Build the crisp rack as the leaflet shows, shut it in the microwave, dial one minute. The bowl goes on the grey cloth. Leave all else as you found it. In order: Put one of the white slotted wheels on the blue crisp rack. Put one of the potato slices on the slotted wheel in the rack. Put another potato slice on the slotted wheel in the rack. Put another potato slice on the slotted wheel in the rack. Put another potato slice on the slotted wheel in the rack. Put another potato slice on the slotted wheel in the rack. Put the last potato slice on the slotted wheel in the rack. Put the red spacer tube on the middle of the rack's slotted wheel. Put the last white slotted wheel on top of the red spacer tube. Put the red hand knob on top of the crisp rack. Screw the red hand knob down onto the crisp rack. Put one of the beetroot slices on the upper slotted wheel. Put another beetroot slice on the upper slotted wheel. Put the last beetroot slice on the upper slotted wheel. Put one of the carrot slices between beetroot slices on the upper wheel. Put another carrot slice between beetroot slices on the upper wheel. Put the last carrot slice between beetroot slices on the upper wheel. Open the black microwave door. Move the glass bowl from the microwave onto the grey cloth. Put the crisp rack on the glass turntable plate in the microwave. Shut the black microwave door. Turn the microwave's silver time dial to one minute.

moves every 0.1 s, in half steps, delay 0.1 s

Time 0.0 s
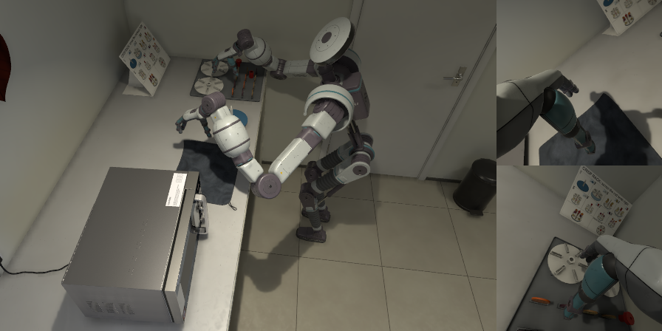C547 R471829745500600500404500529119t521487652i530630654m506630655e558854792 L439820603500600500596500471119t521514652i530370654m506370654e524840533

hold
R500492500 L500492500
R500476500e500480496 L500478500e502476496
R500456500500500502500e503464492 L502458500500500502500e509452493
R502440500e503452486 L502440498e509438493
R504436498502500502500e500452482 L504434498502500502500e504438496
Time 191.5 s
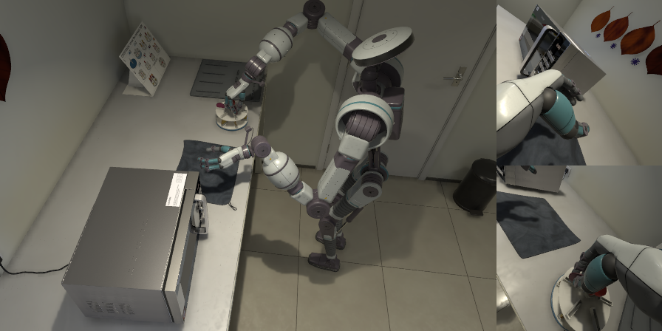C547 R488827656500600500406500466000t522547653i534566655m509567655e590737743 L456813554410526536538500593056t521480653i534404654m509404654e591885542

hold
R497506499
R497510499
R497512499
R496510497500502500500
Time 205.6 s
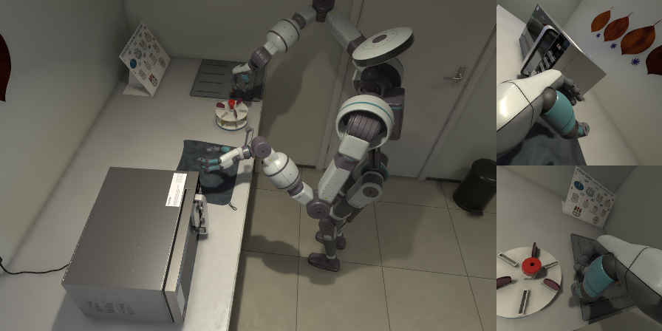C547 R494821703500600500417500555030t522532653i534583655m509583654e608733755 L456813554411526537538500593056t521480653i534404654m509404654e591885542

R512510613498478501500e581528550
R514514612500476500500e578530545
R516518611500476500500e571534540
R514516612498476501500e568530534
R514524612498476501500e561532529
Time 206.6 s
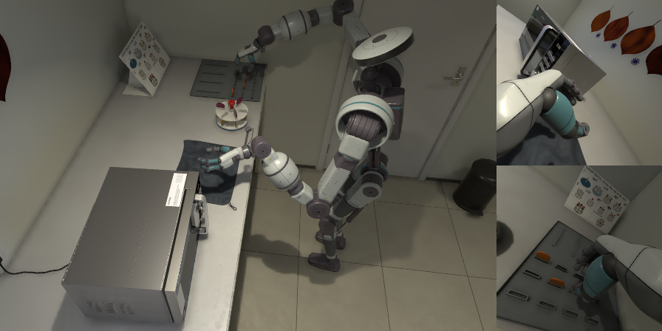C547 R501830757500600500402500519030t522532653i534583655m509583654e636747770 L456813554411526536538500593056t521480653i534404654m509404654e592885542

R505562536500494500500e503528505
R500544513
R500524500
hold
hold
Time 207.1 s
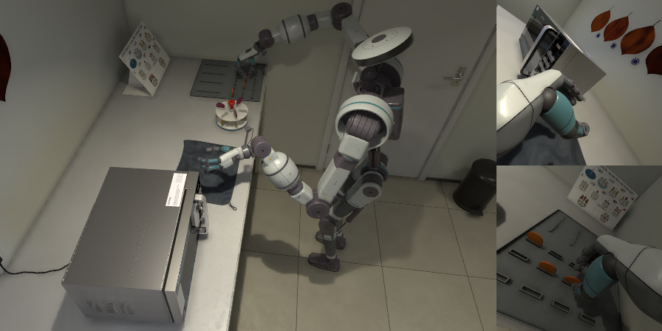C547 R502843767501600500401501513030t522532653i534583655m509583654e636753771 L456813554411526536538500593056t521480653i534404654m509404654e591885542

hold
R500518500t500501500i500498500m500499500e504516503
R500532500t500504500i500495500m500496500e503534505
R500540500
R500532500i500495500m500496501
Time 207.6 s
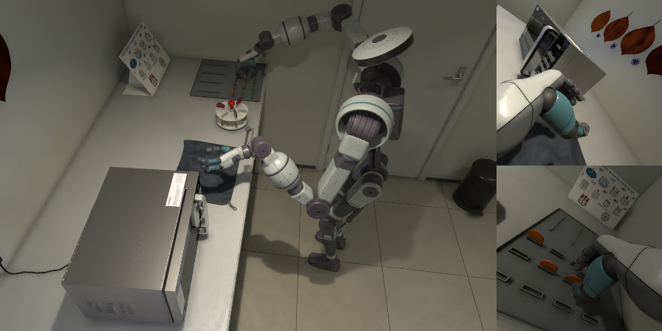C547 R502847767501600500401501513025t522535653i534580655m509581654e636758772 L456813554411526536538500593056t521480653i534404654m509404654e591885542

R500516500t500503501i500495500m500496501
R502508499i500495500m500495500
Rt500503501i500494500m500494500
Rt499506500i500494500m500494500
Rt499506500i500494500m500495500
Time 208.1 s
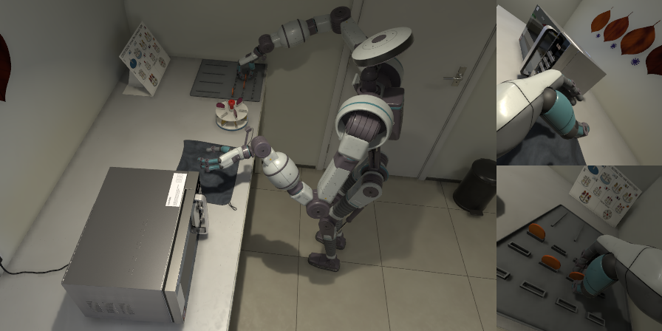C547 R502850766500600500401500513015t522538654i534573655m509574655e636759772 L456813554410526536538500593056t521480653i534404654m509404654e591885542

Rt500507500i500494500m500494500
Rt500506500i499495500m500494500
Rt500506500
Rt500504499i499497499m500499499
Rt501509497i499496498m499497498
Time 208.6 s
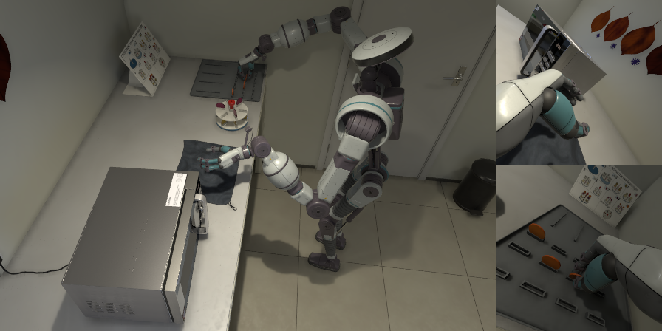C547 R502850766500600500401500513001t521545655i534567656m509567656e636759772 L456813554410526536538500593056t521480653i534404654m509404654e591885542

Rt501513495i499494497m499495496
Ri499493497
hold
hold
R500480500
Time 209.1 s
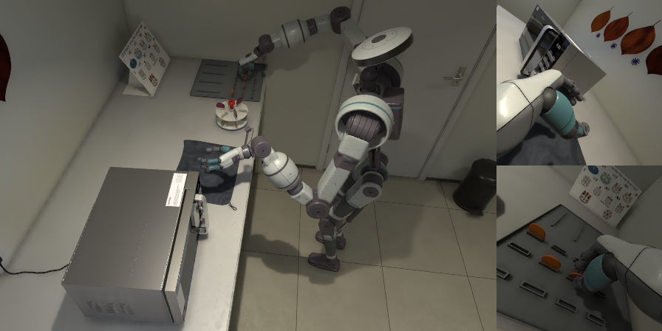C547 R502850767500600500401500513000t521547653i534566655m509567654e636759772 L456813554411526536538500593056t521480653i534404654m509404654e591885542

R499458498
R500430491
R500418479500498500500e515468499
R498424462500486500500e508472498
R497446447500472500500e501484497
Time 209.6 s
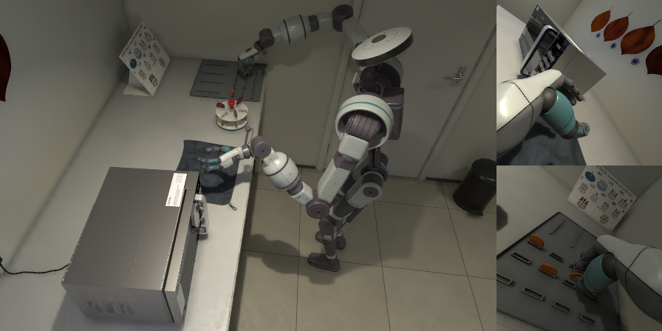C547 R502838765500600500401500512000t521547653i534566655m509567654e639755772 L456813554410526536538500593056t521480653i534404654m509404654e591885542

R498472431499464498500e495496498
R494474424500462500500e489496497
R496480419499462498500e482500496
R495476417498462501500e479500495
R496478416497462499500
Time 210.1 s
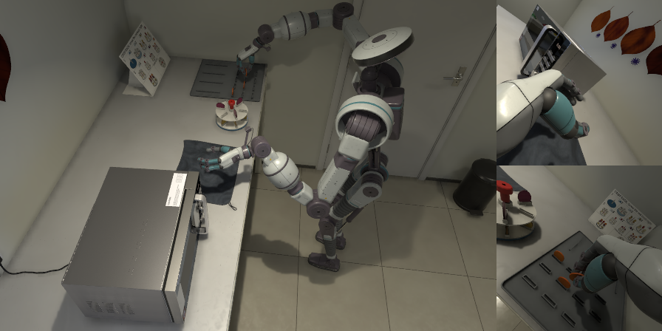C547 R501828745500600501402500480000t521547653i534566655m509567654e636753771 L456813554410526536538500593056t521480653i534404654m509404654e591885542

R496480419499462498500
R496480419499462498500
R494480420498462501500e468500490
R495482421498464501500
R497482425497464499500
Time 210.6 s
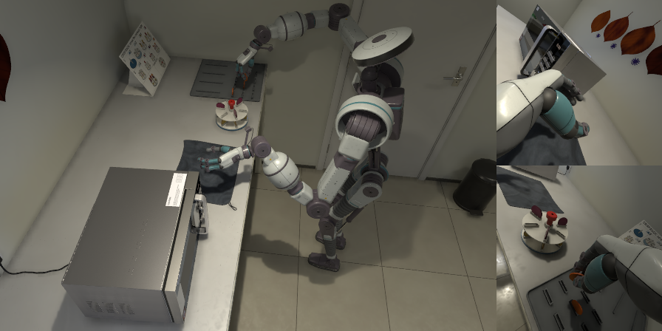C547 R500822724499600501414500448000t521547653i534566655m509567654e628753769 L456813554410526536538500593056t521480653i534404654m509404654e592884542

R499486426499462498500
R497484429499462498500e459504486
R495486421499464498500e452500482
R493486413499464498500e448498478
R495490405499464498500e444502475
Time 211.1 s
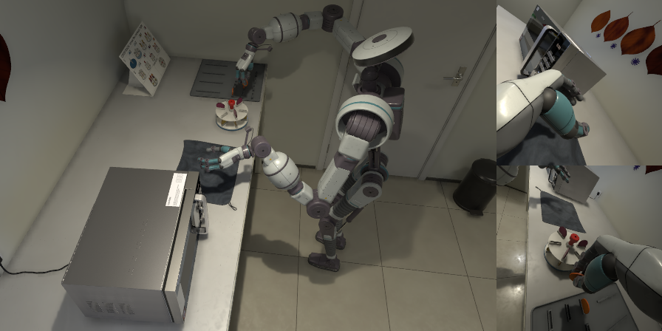C547 R499818704500600500436500423000t521547653i534566655m509567654e617754765 L456813554410526536538500593056t521480653i534404654m509404654e591885542

R496488403498464501500e442502472
R497500404500462500500e439506469
R495500410500462500500e438510467
R495502417499464498500e438512465
R495506421497466499500e441514465
